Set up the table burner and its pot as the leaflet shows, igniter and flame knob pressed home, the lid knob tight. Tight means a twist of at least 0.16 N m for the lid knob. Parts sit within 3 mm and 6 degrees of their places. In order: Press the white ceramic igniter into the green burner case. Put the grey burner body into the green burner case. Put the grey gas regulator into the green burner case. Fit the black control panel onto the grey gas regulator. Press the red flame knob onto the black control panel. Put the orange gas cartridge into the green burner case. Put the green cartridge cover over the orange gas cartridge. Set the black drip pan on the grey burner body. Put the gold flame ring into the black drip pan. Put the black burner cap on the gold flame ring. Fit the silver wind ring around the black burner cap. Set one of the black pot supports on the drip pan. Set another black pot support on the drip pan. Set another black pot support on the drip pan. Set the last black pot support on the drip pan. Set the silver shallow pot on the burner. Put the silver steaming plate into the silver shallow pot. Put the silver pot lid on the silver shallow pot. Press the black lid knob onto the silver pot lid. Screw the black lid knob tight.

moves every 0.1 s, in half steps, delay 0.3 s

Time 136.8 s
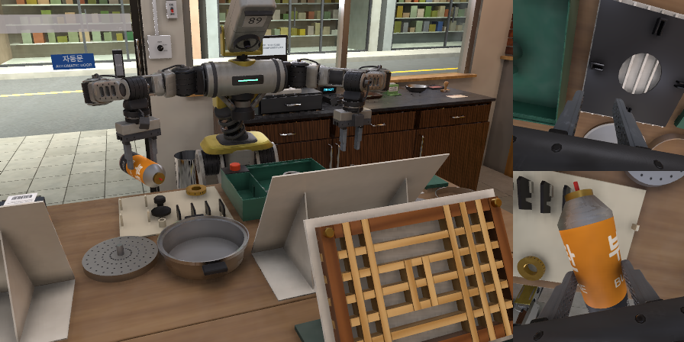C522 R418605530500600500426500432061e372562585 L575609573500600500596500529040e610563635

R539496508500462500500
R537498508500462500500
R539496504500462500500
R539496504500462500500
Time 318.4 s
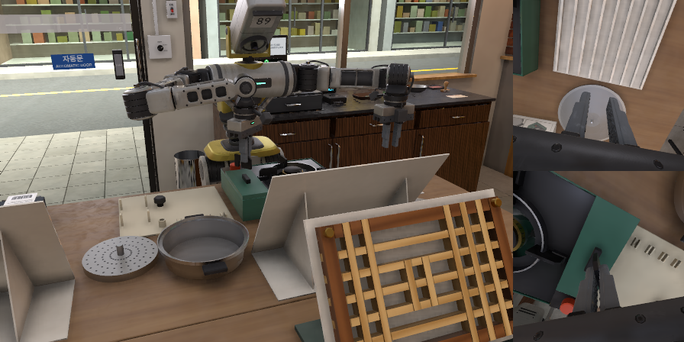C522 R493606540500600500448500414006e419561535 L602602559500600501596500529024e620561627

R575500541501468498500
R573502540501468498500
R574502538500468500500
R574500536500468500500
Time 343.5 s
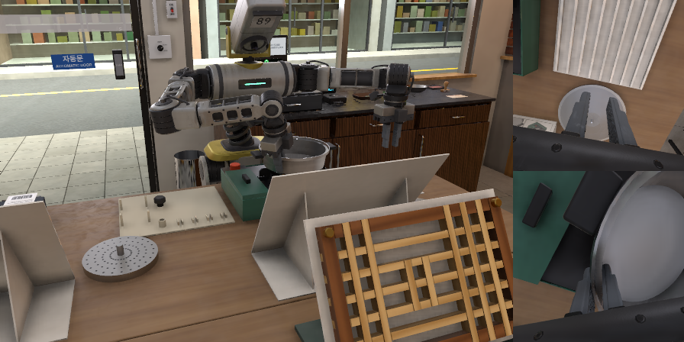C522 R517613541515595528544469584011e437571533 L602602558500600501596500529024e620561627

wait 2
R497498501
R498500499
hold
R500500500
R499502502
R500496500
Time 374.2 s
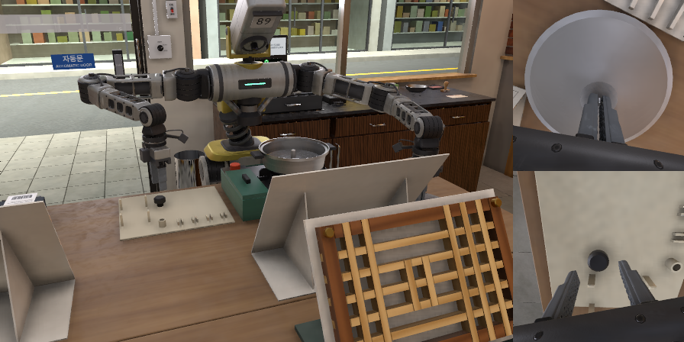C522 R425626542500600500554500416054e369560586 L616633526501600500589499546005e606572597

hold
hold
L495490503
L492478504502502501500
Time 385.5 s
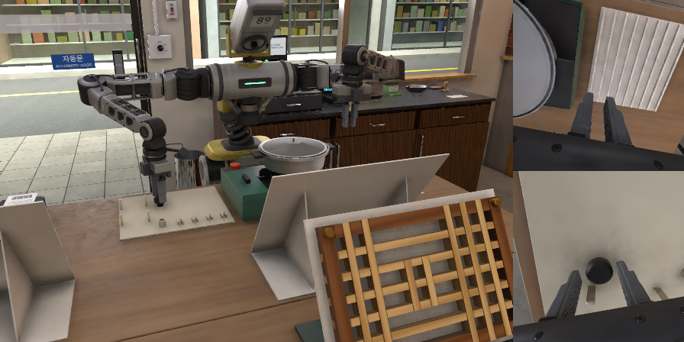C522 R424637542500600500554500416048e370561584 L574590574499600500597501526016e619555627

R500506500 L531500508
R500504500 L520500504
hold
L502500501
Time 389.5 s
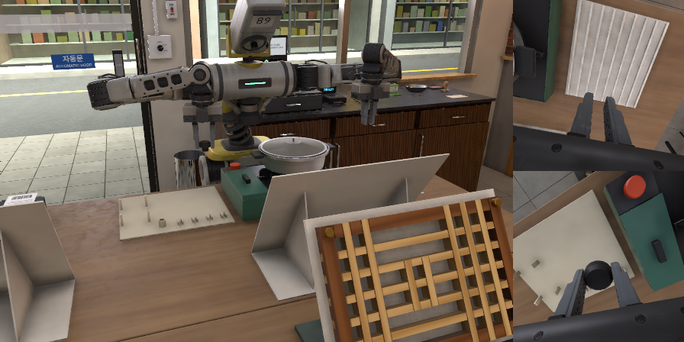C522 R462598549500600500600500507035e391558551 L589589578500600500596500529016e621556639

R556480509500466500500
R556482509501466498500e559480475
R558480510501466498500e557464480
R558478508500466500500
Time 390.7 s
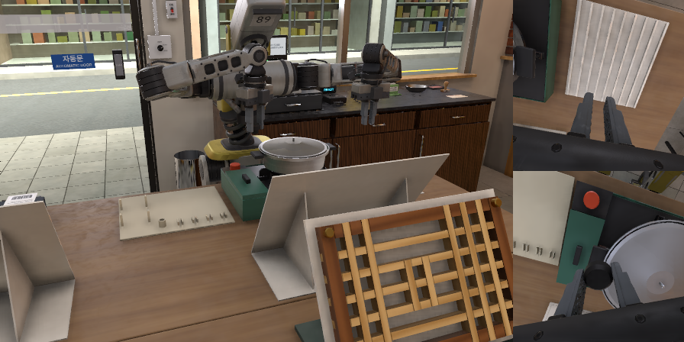C522 R499587556500600500565500576035e432547534 L589589578500600500596500529016e621556639

R559502513501466498500
R561504513501466498500
R563506514500466500500
R559508513500468500500
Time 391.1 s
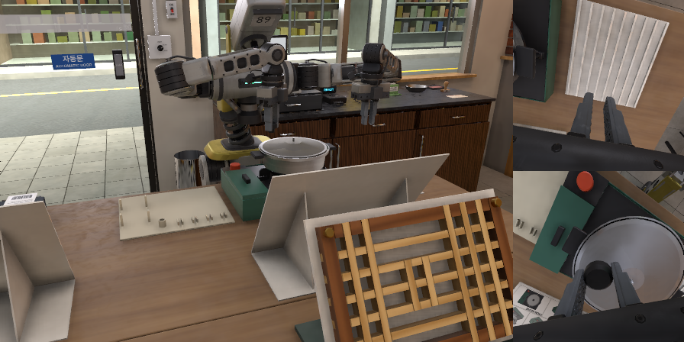C522 R512587558499600499544501590035e445544534 L589589578500600500596500529016e621556639

R542510507500472500500
R520512502501476498500
R506514502501484498500
R501514503498490499500
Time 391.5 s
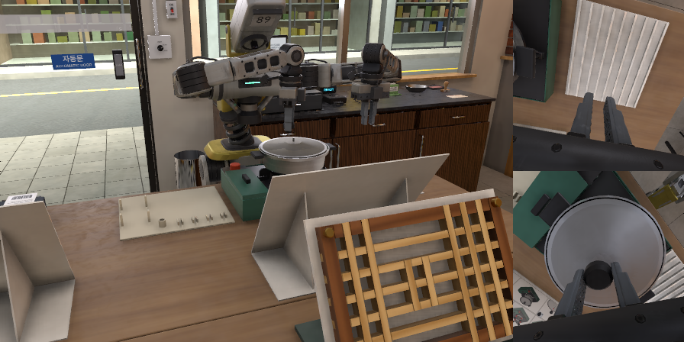C522 R525588561499600500519500598035e459546536 L589589578500600500596500529016e621556639

hold
R500502500500498500500
hold
hold
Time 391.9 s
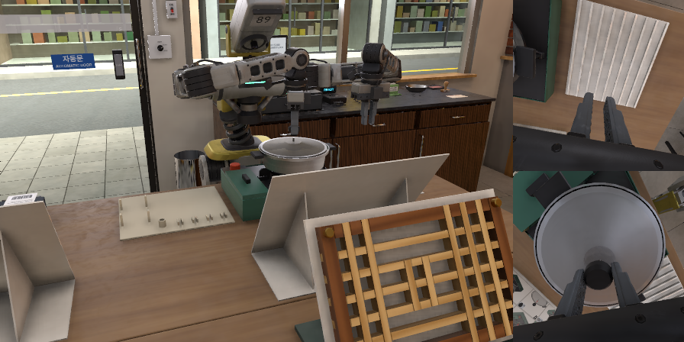C522 R528591561500600500506500600035e461547536 L589589578500600500596500529016e621556639

hold
R499502502
hold
R497504503
R497504503
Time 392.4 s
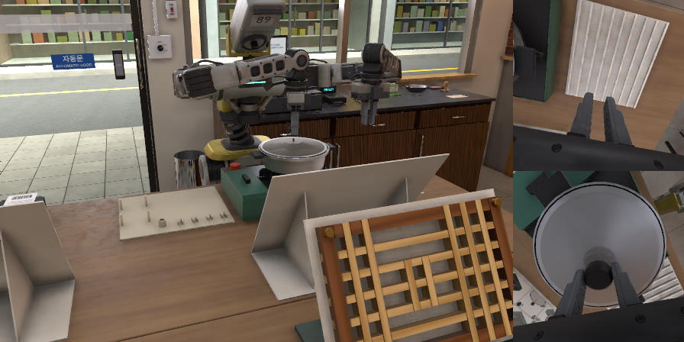C522 R528591561500600500505500600035e461548536 L589589578500600500596500529016e621556639

R499504504502500501500
R499504502
hold
R500502500
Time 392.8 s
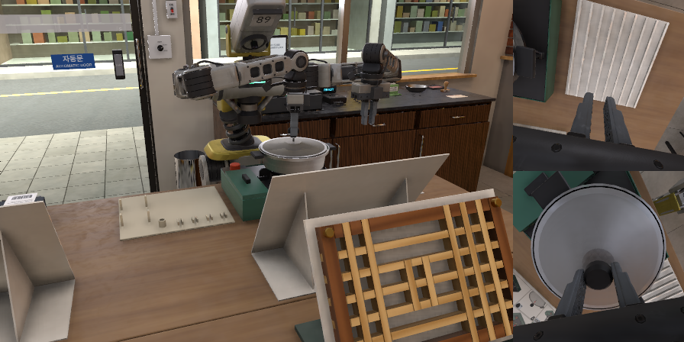C522 R528592562500600500505500600035e461548536 L589589578500600500596500529016e621556639

R499504502
hold
R500500500
hold
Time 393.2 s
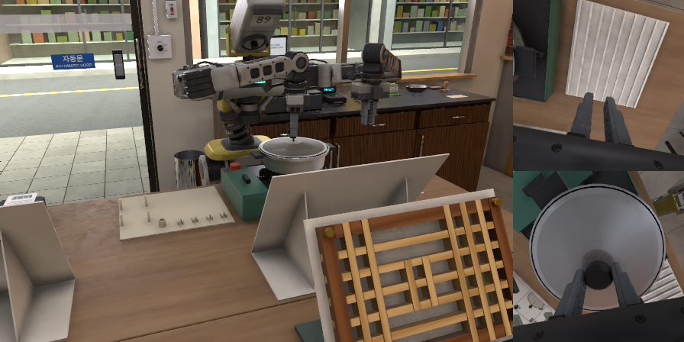C522 R527593562500600500505500600035e461549536 L589589578500600500596500529016e621556639

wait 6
R501500498
hold
R500502500
R500502500
hold
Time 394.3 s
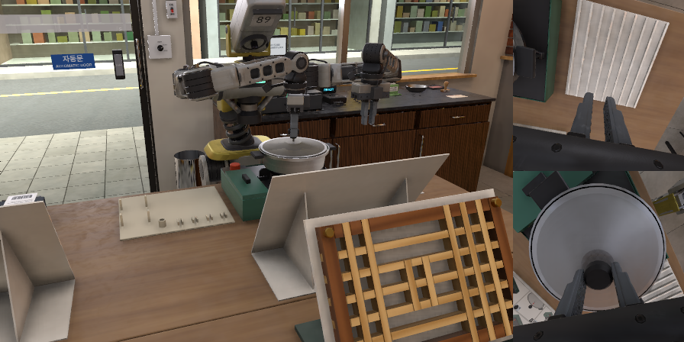C522 R528593562500600500505500600035e461549536 L589589578500600500596500529016e621556639

R501502498
R499504497
R498504499
R498504499
R498504499
R498504499
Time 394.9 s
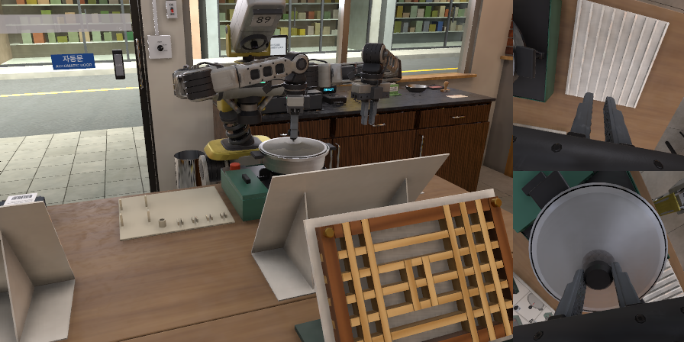C522 R528594561500600500505500600035e461549536 L589589578500600500596500529016e621556639

R497504501
hold
R497502501
R499502502500500500500
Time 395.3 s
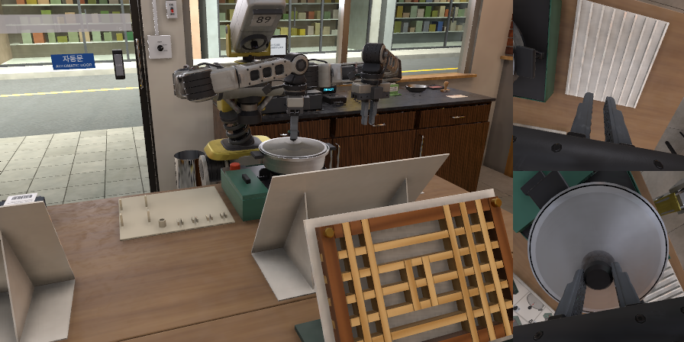C522 R528594562500600500505500600035e461549536 L589589578500600500596500529016e621556639

hold
hold
R500502500
hold
R502504501
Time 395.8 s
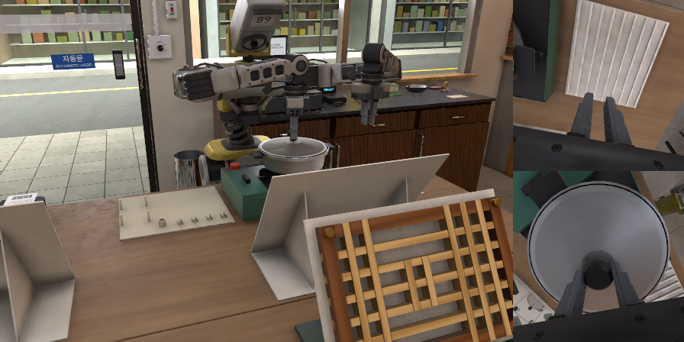C522 R527595562500600500505500600035e461550536 L589589578500600500596500529016e621556639

hold
R500500500500500500500
hold
hold
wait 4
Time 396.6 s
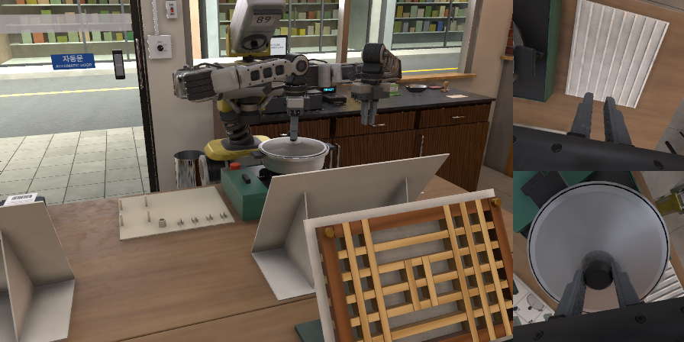C522 R528595562500600500505500600035e461550536 L589589578500600500596500529016e621556639

R502500501500512500500
R502502501501530498500
R500504500501554498500
R500504500500578500500
R500504500500590500500
R500504500500592500500
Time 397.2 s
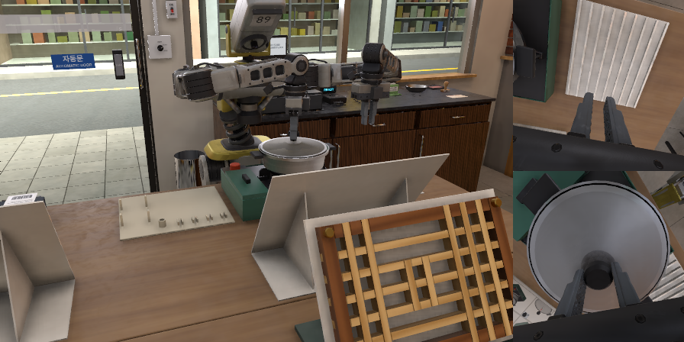C522 R528595562500600500521500598035e461549536 L589589578500600500596500529016e621556639

R500502500500592500500
R500502500500594500500
R500504500500594500500
R500504500500592500500
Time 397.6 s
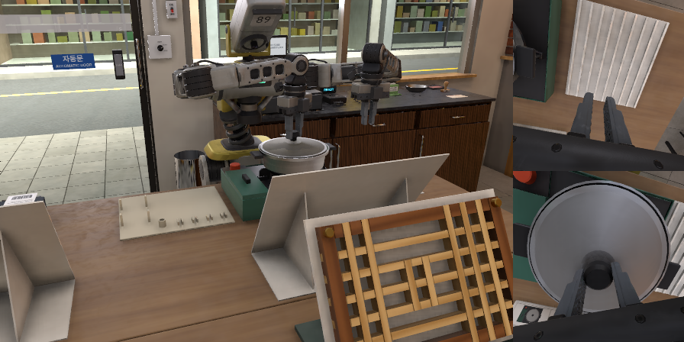C522 R528595561500600500576500565035e461548536 L589589578500600500596500529016e621556639

R500502500500592500500
R500502500500594500500
R500502500500594500500
R500504500500592500500
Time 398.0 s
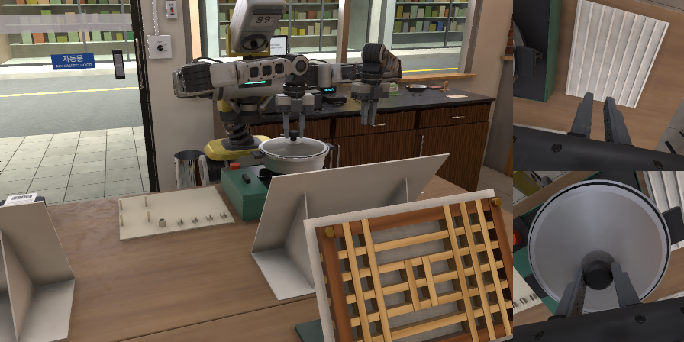C522 R527595561500600500600500509035e460545537 L589589578500600500596500529016e621556639

R500504500500592500500
R500502500500592500500
R500502500500592500500
R500502500500594500500
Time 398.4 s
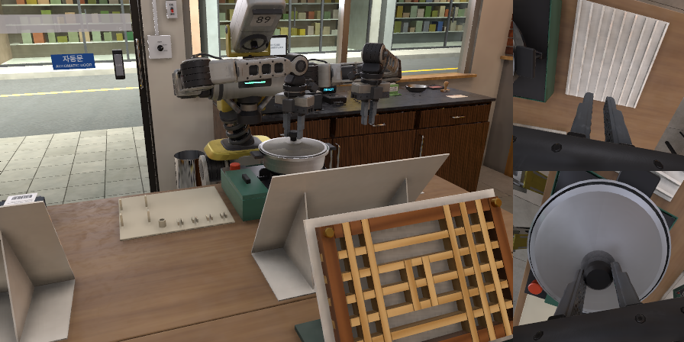C522 R527595561500600500577500436035e460543537 L589589578500600500596500529016e621556639

R500504500500594500500
R500504500500592500500
R500502500500592500500
R500502500500592500500
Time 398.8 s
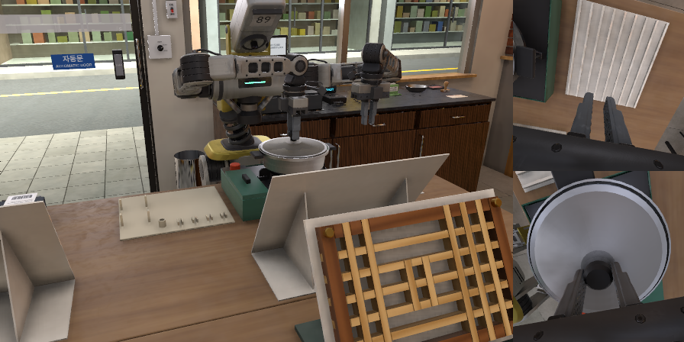C522 R527595562500600500517500401035e459540538 L589589578500600500596500529016e621556639

R500502500500592500500
R500504500500592500500
R500504500500592500500
R501502498500592500500
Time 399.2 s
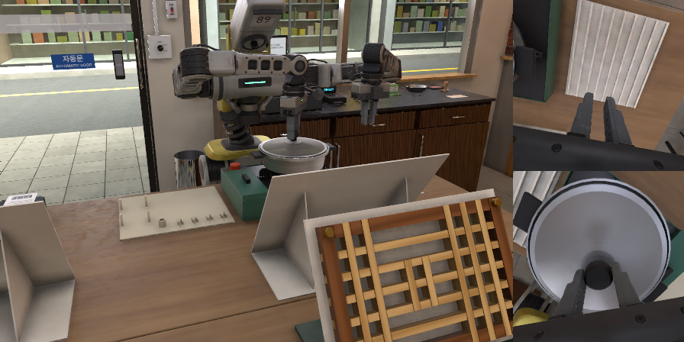C522 R527595562500600500450500413035e459536539 L589589578500600500596500529016e621556639

R501502498500592500500
R501502498500594500500
R500504500500594500500
R500502500500592500500
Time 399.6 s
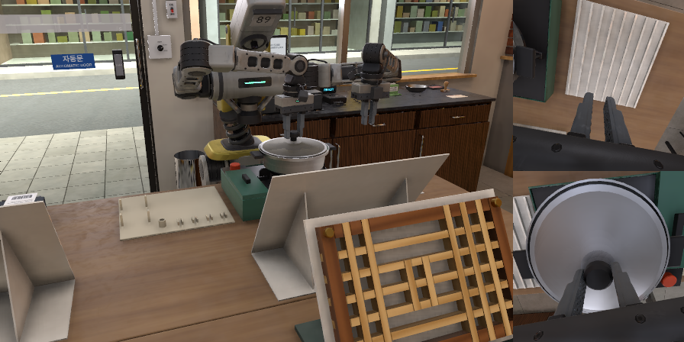C522 R527595562500600500406500465035e459532540 L589589578500600500596500529016e621556639

R500502500500580500500
R500504500500562500500
R500504500500538500500
hold
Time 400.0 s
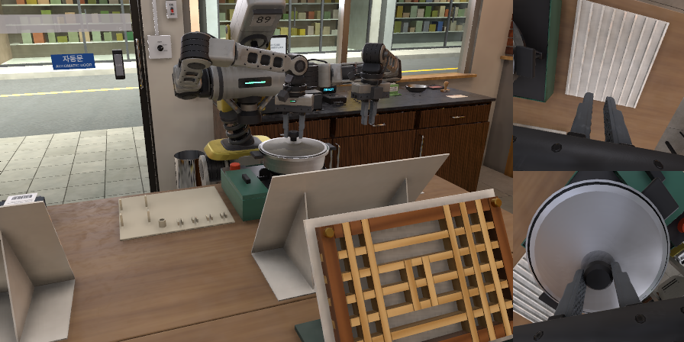C522 R528595562500600500406500533035e459528542 L589589578500600500596500529016e621556639

hold
R500500500500500500514
R500500500500500500509
R500502500
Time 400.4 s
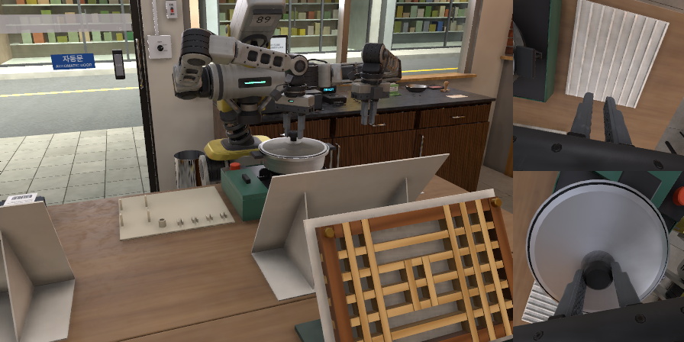C522 R528595562500600500416500554035e459526543 L589589578500600500596500529016e621556639

R498502499
R498500499500496500500
R499498497500476500500
R501498498500452500500
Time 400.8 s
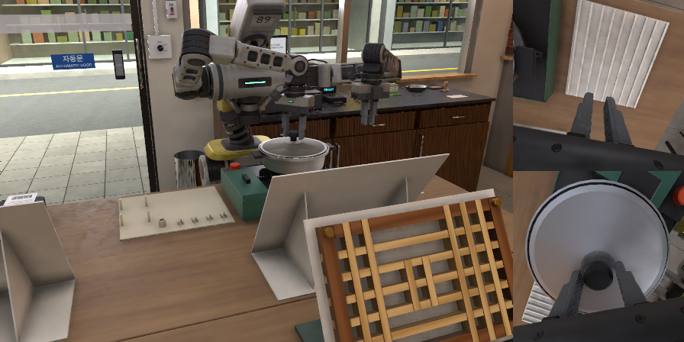C522 R527595562500600500416500555044e459526543 L589589578500600500596500529016e621556639

R501500498500424500500
R500500500500402500500
R500500500500392500500
R500500500500390500500
